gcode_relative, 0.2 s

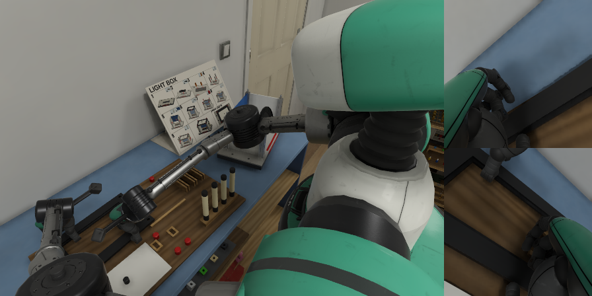R 524 78 904, -3 0 -100, 99 -16 -3, 28, tips 16 17 107, 16 77 107, 6 44 75, -10 40 66, -21 39 60. L 680 153 902, -1 0 -100, -99 16 1, 28, tips 16 -17 107, 16 -76 107, 6 -44 74, -10 -40 66, -21 -39 59. Base. Camera 68 330 1554, 39 -70 -60, -88 -48 -1

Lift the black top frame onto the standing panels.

T1 G91 G1 X0.2 Y0.0 Z-2.5 A0.0 B0.0 C0.0 S27.9
T2 G91 G1 X0.3 Y0.1 Z-2.5 A0.0 B0.0 C0.0 S27.8
